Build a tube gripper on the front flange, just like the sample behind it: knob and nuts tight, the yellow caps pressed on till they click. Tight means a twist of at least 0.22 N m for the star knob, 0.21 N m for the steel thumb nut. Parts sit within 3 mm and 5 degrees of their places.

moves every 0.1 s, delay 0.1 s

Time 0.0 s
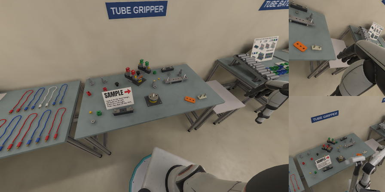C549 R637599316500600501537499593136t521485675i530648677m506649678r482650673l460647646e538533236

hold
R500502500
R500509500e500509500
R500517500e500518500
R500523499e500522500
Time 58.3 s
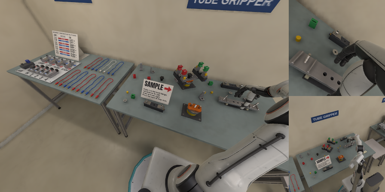C549 R686650362500600500536500593102t521500677i534622678m509625678r486557594l470555585e597554274

R499508499t500511500i500495500m500495500
R498503499t500513500m500496500
Rt500502500i500498500
Rt500506500i500495500m500494500r500500498l500501498
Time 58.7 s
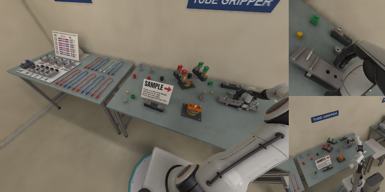C549 R686653362500600500536500593080t522514677i533615678m508616678r486557594l470555585e598555275

Rt500503500i500499500m500499500r500500501l501500500
Rt500506500i500498500m500498500r501500500l501500500
R500498500t500501500i500498500m501498500r500500501l500500501
R500497500t500505500i500495500m501495500
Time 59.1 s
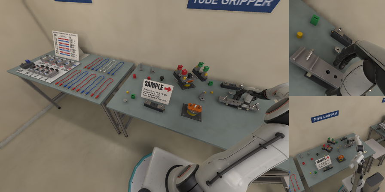C549 R686653362501600500536500593073t522518677i533613678m508613678r486557594l470555584e597555275

Ri500495500m500495500
Rt500505500i500495500m500495500
R499499499t500504500i500495500m500495500
Rt500504500i500495500m500495500
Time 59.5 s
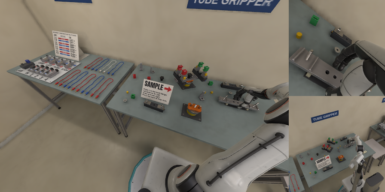C549 R686653362501600500536500593062t522523677i533606678m509607678r486557594l470556585e597555275

Rt500504500i500495500m500495500
Rt500504500i500495500m500495500
Rt500504500i500495500m500495500
Rt500504500i500495500m500499500
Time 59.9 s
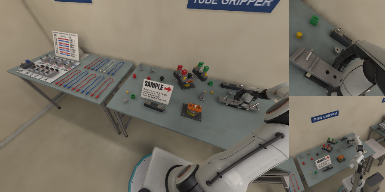C549 R686653362501600500536500593052t522527677i533601678m509601678r486557594l470556585e597555275

Rt499505500i500501500m500501500
Rt499500500
Rt500510498i499493498m500494498r500500498l501500498
Rt502521495i499487497m499488496r500500496l501500496
Rt502529492i498483496m499485495r500500496
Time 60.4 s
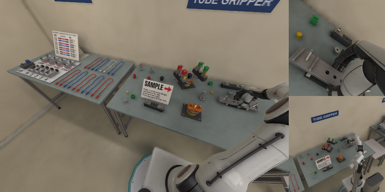C549 R686653362500600500536500593046t521532676i533599678m509599677r486557592l470556583e597555275

Rr500500496l501501496
Rt502529493m500486496r500500496l501501496
Rr500501496
Rr500501496l500501497
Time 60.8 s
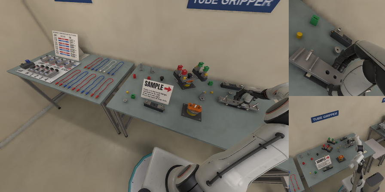C549 R686653362501600500536500593044t521533676i533598678m509598677r486557588l470557579e597555275

Rr500501496l500501497
hold
Rr500501497l500501497
hold
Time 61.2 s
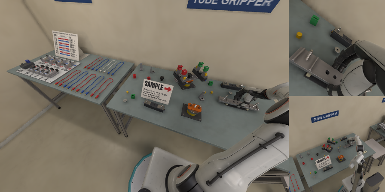C549 R686653362501600500536500593044t521533676i533598678m509598678r486558583l470558575e597555275

R499498499r499502498l500501498
R499494499
R499488498
R496480498r500502499
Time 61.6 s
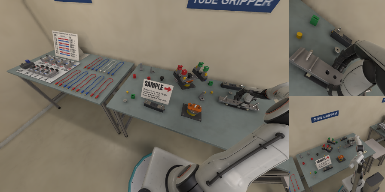C550 R685652362500600500536500593044t521533676i533598678m509598678r486560580l469559572e597555274

R490474498
R479471496
R469471494
R458473493
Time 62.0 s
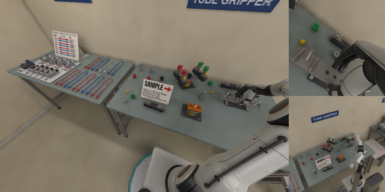C550 R679642361501600501536499593044t521533676i533598678m509598678r486561580l469559572e592550272

R449474492
R445476490
R444478488
R442479488
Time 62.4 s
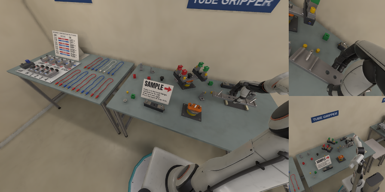C549 R661633358502600501536498593044t521533676i533598678m509598678r486561580l469559572e576539263

R442480488
R439482487
R436483486
R436486486
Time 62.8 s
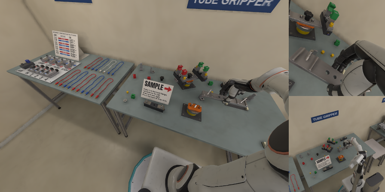C549 R635626352502600501536498593044t521533676i533598678m509598678r486561580l469559572e557533249

R440490488
R443495491498500502500
R450498494
R457502495
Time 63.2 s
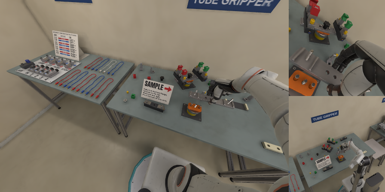C549 R606622347502600500537499593044t521533676i533598678m509598678r486561580l469559572e543532233

R463505495
R473509496
R483512497
R493511499
